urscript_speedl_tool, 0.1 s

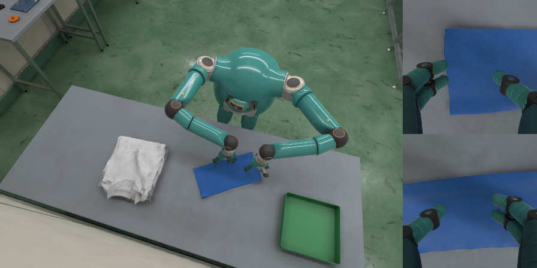R 133 1157 446, -3 100 -1, 97 3 23, 59, tips 0 -40 146, 12 36 147, -12 36 147. L 296 1162 404, -3 100 -1, -97 -3 -23, 58, tips 0 39 146, 12 -36 147, -12 -36 147. Base. Camera 1218, 1 88 47, 100 -1 0

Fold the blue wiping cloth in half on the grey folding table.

speedl(in_tool([0.027, 0.141, -0.013, 0.00, 0.00, 0.00]), a=5) # right
rq_move(151) # right
set_thumb([0.000, 0.023, 0.000]) # right
set_index([0.000, -0.033, 0.000]) # right
set_middle([0.000, -0.033, 0.000]) # right
speedl(in_tool([0.036, -0.031, -0.009, 0.00, 0.00, 0.00]), a=5) # left
rq_move(154) # left
set_thumb([0.000, -0.010, 0.000]) # left
set_index([0.000, 0.000, 0.000]) # left
set_middle([0.000, 0.025, 0.000]) # left
set_base([0.000, 0.000, 0.00])
